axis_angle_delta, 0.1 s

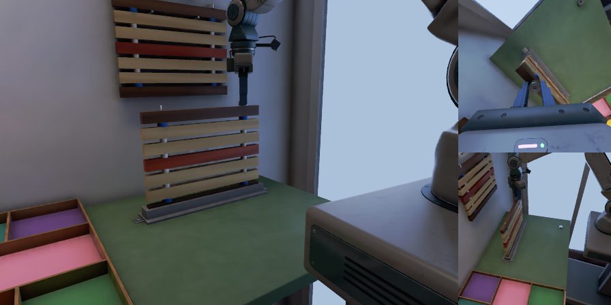R 640 34 278, 0 0 -100, -88 48 0, 24. Base. Camera -103 461 315, 87 -45 -21, -46 -89 -1

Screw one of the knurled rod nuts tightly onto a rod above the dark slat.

position: 0.1 -0.1 0.0; rotation: 0.00 0.00 -1.00 21.0; gripper: 0.0
